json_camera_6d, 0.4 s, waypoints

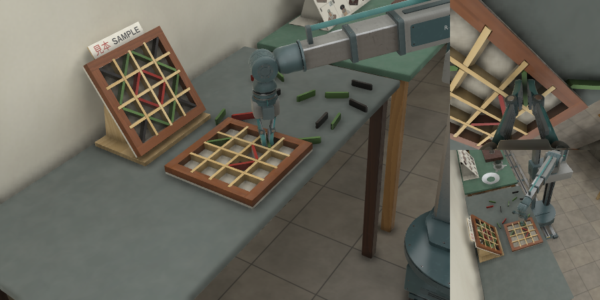R 119 -30 1602, 9 83 55, 99 -14 6, 7. Camera 910, -9 -83 -56
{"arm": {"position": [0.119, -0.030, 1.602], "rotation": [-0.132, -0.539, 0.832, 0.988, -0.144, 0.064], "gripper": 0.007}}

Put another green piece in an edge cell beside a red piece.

{"arm": {"position": [0.121, -0.026, 1.605], "rotation": [-0.131, -0.545, 0.828, 0.987, -0.147, 0.060], "gripper": 0.022}}
